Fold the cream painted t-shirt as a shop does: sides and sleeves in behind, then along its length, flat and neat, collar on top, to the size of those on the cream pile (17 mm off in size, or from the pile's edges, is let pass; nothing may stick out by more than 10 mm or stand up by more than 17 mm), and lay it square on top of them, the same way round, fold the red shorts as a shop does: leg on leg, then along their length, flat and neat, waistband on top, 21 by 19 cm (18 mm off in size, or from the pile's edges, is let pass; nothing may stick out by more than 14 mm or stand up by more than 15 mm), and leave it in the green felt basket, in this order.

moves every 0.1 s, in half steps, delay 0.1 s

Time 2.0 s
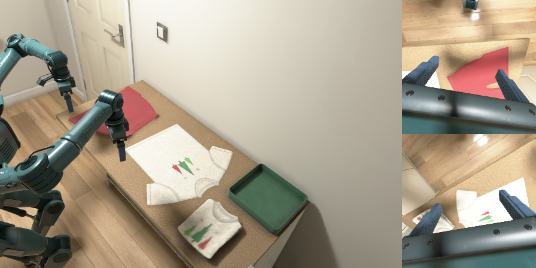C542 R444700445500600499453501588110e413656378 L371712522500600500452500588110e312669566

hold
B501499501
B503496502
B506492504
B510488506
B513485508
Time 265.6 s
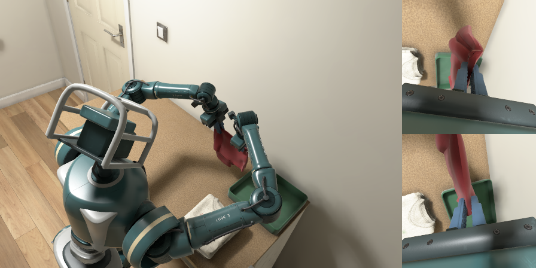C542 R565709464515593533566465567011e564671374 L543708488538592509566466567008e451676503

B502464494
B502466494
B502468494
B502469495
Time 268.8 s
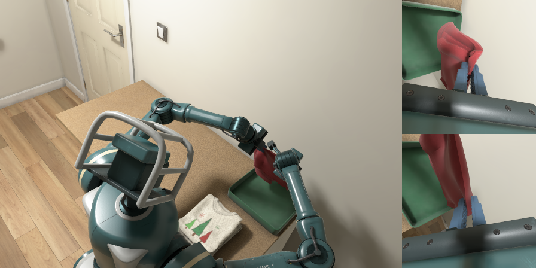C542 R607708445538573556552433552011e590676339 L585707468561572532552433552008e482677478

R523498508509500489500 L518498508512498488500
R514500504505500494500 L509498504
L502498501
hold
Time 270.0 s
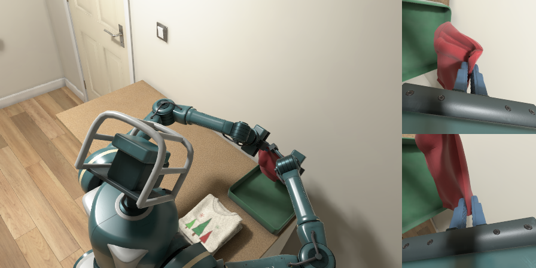C542 R610708446543567561547426548011e591678337 L588707469566566537547426548008e483678477

hold
hold
hold
hold
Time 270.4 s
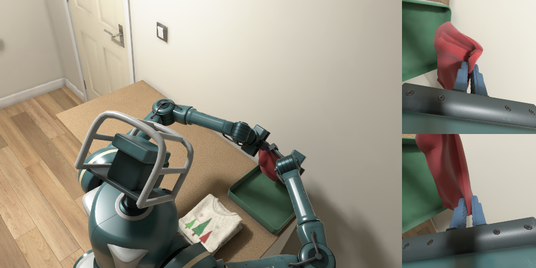C542 R610708446543567561547426548011e591678337 L588707469566566537547426548008e483678477

hold
hold
hold
hold
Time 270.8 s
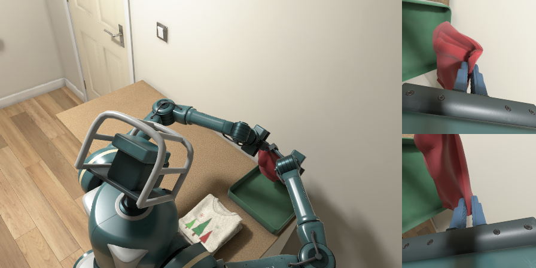C542 R610708446543567561547426548011e591678337 L588707469566566537547426548008e483678477

R505508504503500499500 L502508505503500497500
R510518507504500495500 L507518508504500495500
R514526508505500494500 L511526509504500495500
R516528509505500494500 L512528512507500494500
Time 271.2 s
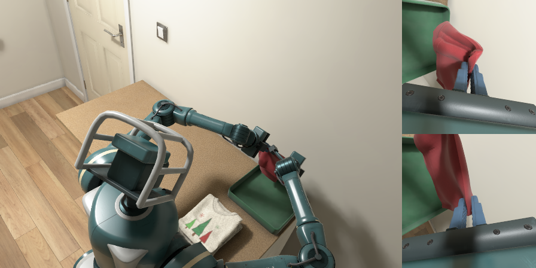C542 R612711447544564563545424547011e591679337 L589709470567564538545424547008e483679477

R514532508505502494500 L512532512507500494500
R513534510507502494500 L511534509505500494500
R511538509504500495500 L508536510505500494500e503538503
R510538507503500497500 L507536508e504538502
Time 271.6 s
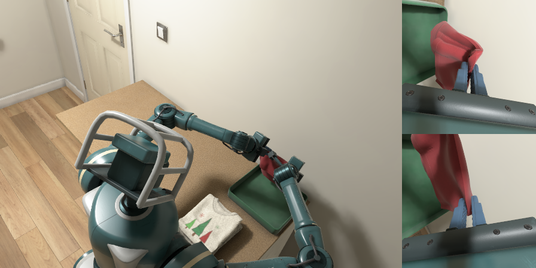C542 R614718449546560565542420543011e592683338 L592716472570559541542420543008e484684478

R508536506503500497500e501512503 L505536509503498497500
R509534504e501512503 L504532506
R507528503502502496500e500512504 L502530505503500497500e501526503
R504526502e500514504 L502526505e501528503
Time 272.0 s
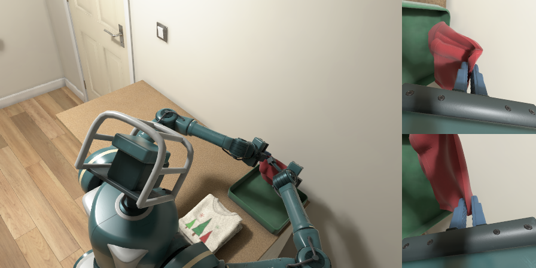C542 R616725451547558567541419542011e592687339 L593724473570557542541419542008e485690478

R502516501 L500516504e499518502
R502504501 Le499506502
hold
hold
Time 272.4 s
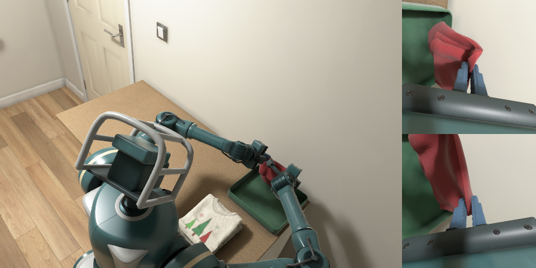C542 R616728451548557567540418541011e592689339 L594727474571556543540418541008e485694478

hold
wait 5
R508504506 L505504509
R514508513 L512508517
R520510518 L519508522
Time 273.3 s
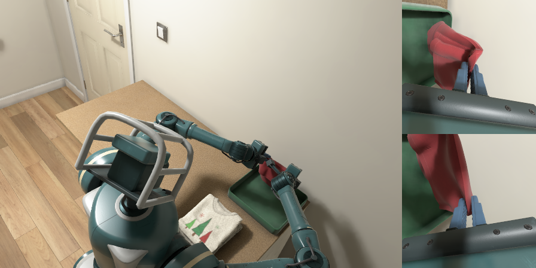C542 R617728452548557567540418541011e592689340 L594727474571556543540418541008e485694478

R523506521 L522506523
R526504525 L523504526
R528504526 L523502526
R526502525 L523502526
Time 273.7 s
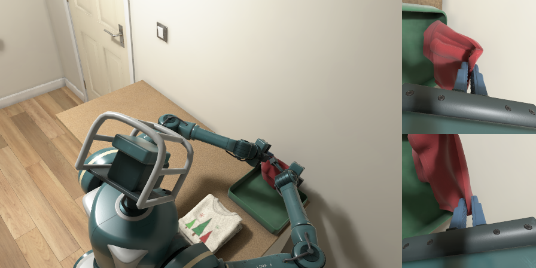C542 R621730456548557566540418541011e591691345 L599729479571556543540418541008e488696476

R525500522 L523500526
R523500521 L522500525
R519500517 L517500521
R511498509
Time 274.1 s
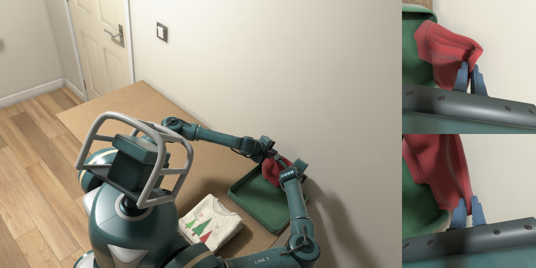C542 R626731462548557566540418541011e590691351 L604729485571556543540418541008e491696473

L502498505
L499498502
R503500499
hold
